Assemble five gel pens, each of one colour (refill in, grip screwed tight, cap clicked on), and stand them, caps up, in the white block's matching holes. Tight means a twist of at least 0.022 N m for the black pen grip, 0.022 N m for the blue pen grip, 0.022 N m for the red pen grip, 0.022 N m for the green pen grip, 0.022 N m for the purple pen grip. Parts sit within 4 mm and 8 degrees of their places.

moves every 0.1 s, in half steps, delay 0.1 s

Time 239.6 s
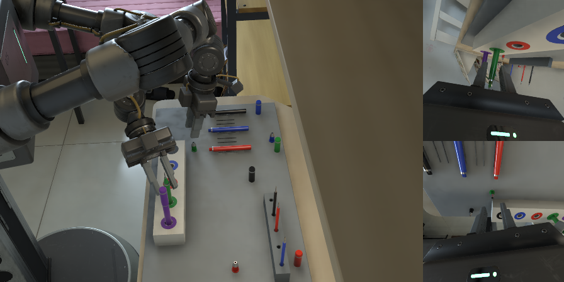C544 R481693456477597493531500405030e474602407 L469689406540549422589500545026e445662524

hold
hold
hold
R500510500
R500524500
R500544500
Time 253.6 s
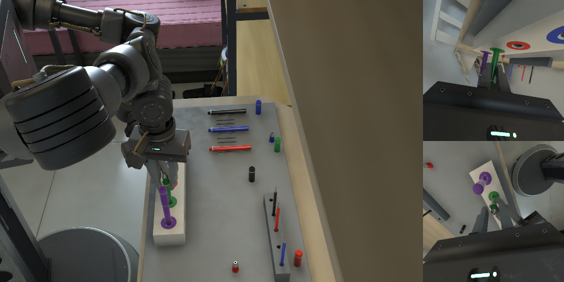C544 R470680406500600500400500506024e453587351 L469689406540549422589500545012e445662524

R500500500500368500500
R500500500500368500500e498498499
R500500500500368500500
R500500500500368500500e499496502
R500500500500368500500
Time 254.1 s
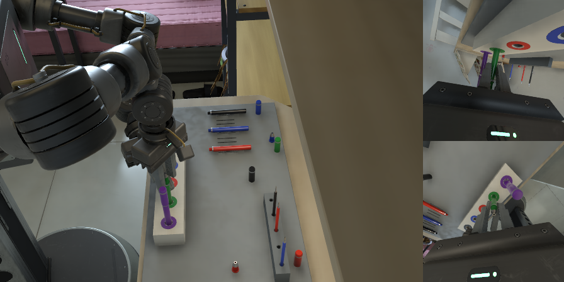C544 R470680406500600500451500413024e453587351 L469689406540549422589500545012e445662524

R500498500500370500500
R498500499500370500500e500498500
R498500499500368500500
R499500502500368500500
R499500502500368500500e499498502
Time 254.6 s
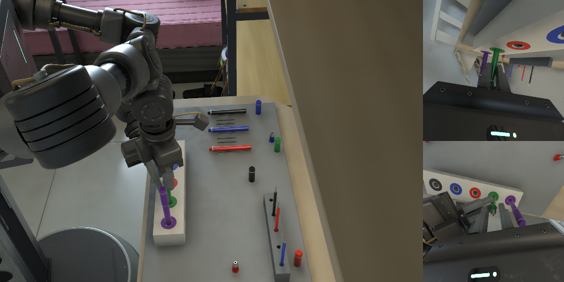C544 R470680406500600500556500417024e454587351 L469689406540549422589500545012e445662524

R500500500500370500500
R500498500500368500500
R500498500500368500500e498498499
R500500500500374500500
R500500500500400500500
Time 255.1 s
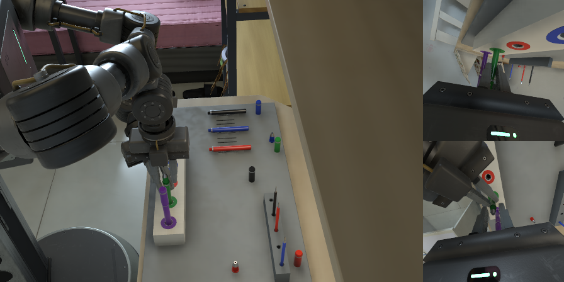C544 R470680406500600500599500513024e454587351 L469689406540549422589500545012e445662524

R500500500500436500476
R500500500500502500500e499496502
R499500502500562500500e499496502
R499500502500606500500
R499500502500624500500e501500498
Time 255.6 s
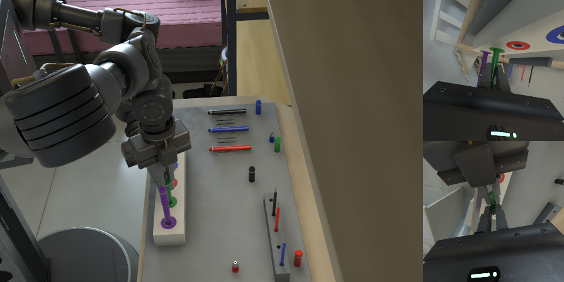C544 R470680406500600499591500541011e453587351 L469689406540549422589500546012e445662524

R500500500500628500500
R500500500501632498500e498498499
R500500500501632498500
R501500503501632498500
R502500501500630500500e500500500
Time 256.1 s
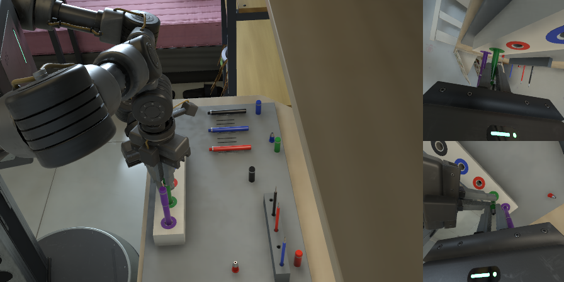C544 R470680406500600500580500440011e453587351 L469689406540549422589500545012e445662524

R502500501501632498500
R502500501501632498500
R500500500501632498500e498498499
R500500500500632500500
R502500501500632500500
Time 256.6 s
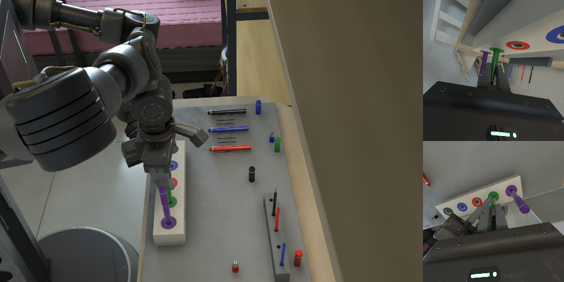C544 R470680406500600500482500402011e453588350 L469689406540549422589500546012e445662524

R502500501500632500500e499500502
R502500501500632500500
R500500500498632499500
R500500500498632499500e501498503
R501500498501632498500
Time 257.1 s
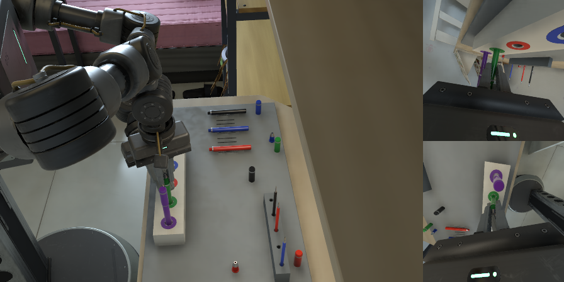C544 R470680406500600500404500472011e454588351 L469689406540549422589500545012e445662524

R500500500501630498500
R501500498500630500500e501498503
R500500500500628500500
R500500500500608500500
R500500500500584500500
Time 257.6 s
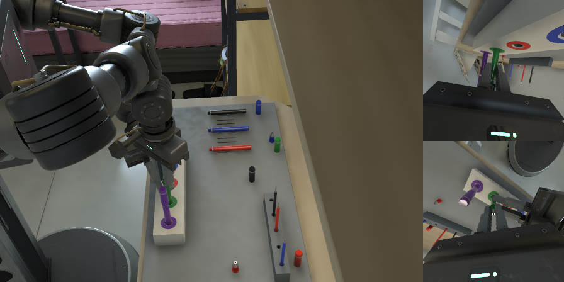C544 R470680406500600500432500573011e454587351 L469689406540549422589500545012e445662524

R500500500500552500500
R500500500500524500500
hold
hold
R500500500498496499515
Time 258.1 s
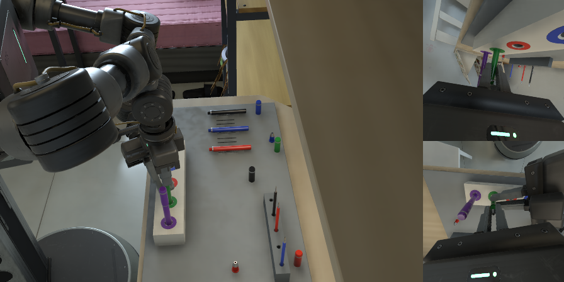C544 R470680406500600500467500594011e454588351 L469689406540549422589500545012e445662524

R500500500498488499513e496490503
R500500500500462500500
R499498502500430500500
R500498500500400500500
R500500500500380500500e498498499
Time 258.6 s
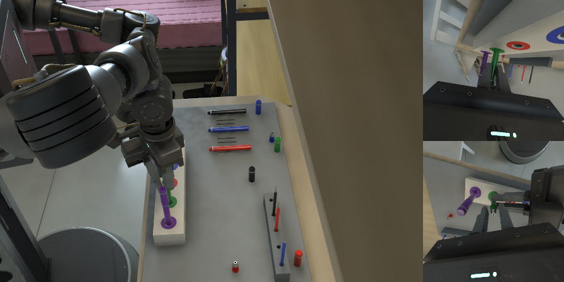C544 R470680406500600500446500584024e454587351 L469689406540549422589500545012e445662524

R500500500500372500500
R500500500500370500500
R500500500500368500500e500498500
R500500500500368500500
R499498502501370498500
